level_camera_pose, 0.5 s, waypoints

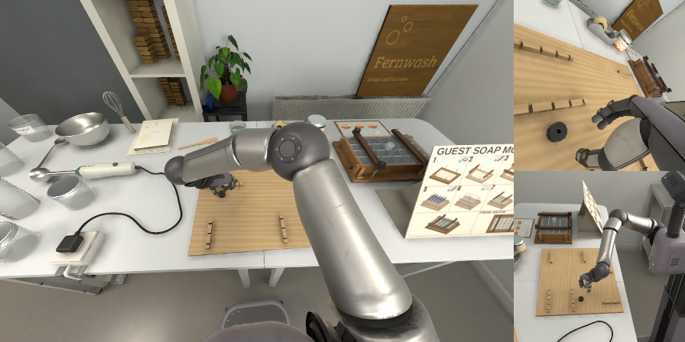R -114 488 342, 0 100 0, 81 0 58, 38, tips 12 14 104, 20 64 105, 6 65 105, -8 34 55. Base. Head -6 49. Camera 562, 0 75 66, 100 0 0
R471622335500600500581500558038t500500500i500500500m500500500r500500500 B500500500 E500500

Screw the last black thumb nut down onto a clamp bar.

R471626335500600500581500558037t500501500i500499500m500498500r500500499
